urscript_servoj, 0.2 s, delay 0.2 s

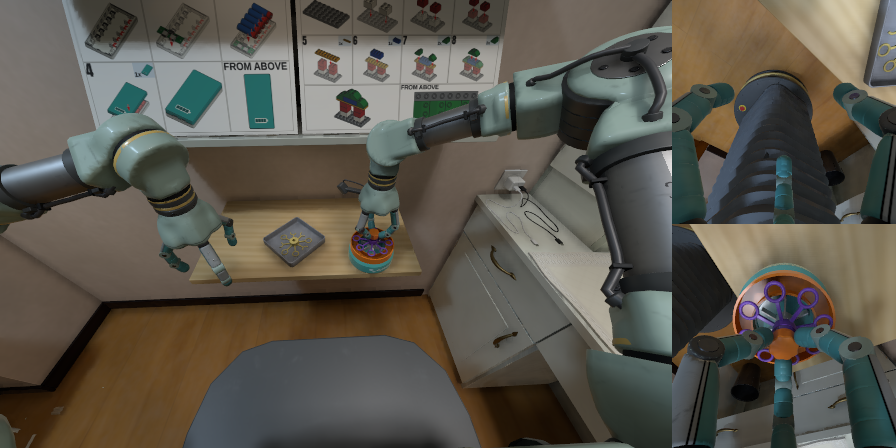R joints 118 21 -129 96 136 -73 135, 513 -123 109, -1 -1 -100, 57 -82 0, 24, tips 0 -20 145, 17 10 146, -19 10 146. L joints 96 52 -82 125 -122 122 11, 396 232 160, 0 0 -100, 94 -35 0, 99, tips 0 58 147, 50 -29 147, -50 -29 147. Torso joints 297. Base. Head -3 44. Camera 109 -3 536, 71 -4 -70, -5 -100 0
servoj([2.0552, 0.3625, -2.2552, 1.6759, 2.3810, -1.2755, 2.3609]) # right
rq_move(211) # right
set_thumb([0.000, -0.020, 0.145]) # right
set_index([0.017, 0.010, 0.146]) # right
set_middle([-0.019, 0.010, 0.146]) # right
servoj([1.6782, 0.9115, -1.4275, 2.1855, -2.1237, 2.1259, 0.1998]) # left
rq_move(77) # left
set_thumb([0.000, 0.058, 0.147]) # left
set_index([0.050, -0.029, 0.147]) # left
set_middle([-0.050, -0.029, 0.147]) # left
set_torso([0.297])
set_base([0.000, 0.000, 0.0000])
set_head([-0.0490, 0.7688])

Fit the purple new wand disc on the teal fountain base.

servoj([2.0564, 0.3633, -2.2546, 1.6736, 2.3851, -1.2787, 2.3581]) # right
rq_move(190) # right
set_thumb([0.000, -0.026, 0.146]) # right
set_index([0.024, 0.014, 0.146]) # right
set_middle([-0.025, 0.013, 0.146]) # right
rq_move(76) # left
set_index([0.050, -0.028, 0.147]) # left
set_base([0.000, 0.000, 0.0004])
